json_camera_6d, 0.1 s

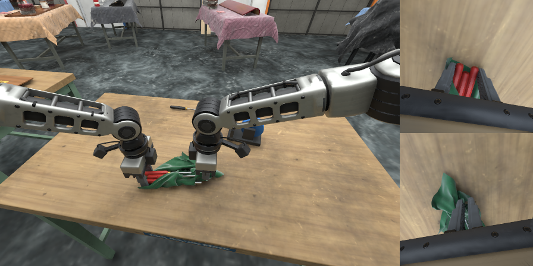R 18 117 491, -1 73 69, -9 68 -73, 8. L -164 132 519, 1 74 68, 4 -68 73, 42. Base. Camera 1316, 0 -73 -68
{"right": {"position": [0.018, 0.117, 0.491], "rotation": [0.996, 0.065, -0.061, -0.089, 0.682, -0.726], "gripper": 0.008}, "left": {"position": [-0.164, 0.132, 0.519], "rotation": [-0.999, -0.022, 0.037, 0.042, -0.677, 0.734], "gripper": 0.042}, "base": [0.000, 0.000, 0.000]}

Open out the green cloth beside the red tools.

{"right": {"position": [0.020, 0.117, 0.483], "rotation": [0.996, 0.063, -0.066, -0.091, 0.680, -0.727], "gripper": 0.006}, "left": {"position": [-0.165, 0.132, 0.520], "rotation": [-0.999, -0.024, 0.025, 0.035, -0.678, 0.734], "gripper": 0.037}, "base": [0.000, 0.000, 0.000]}
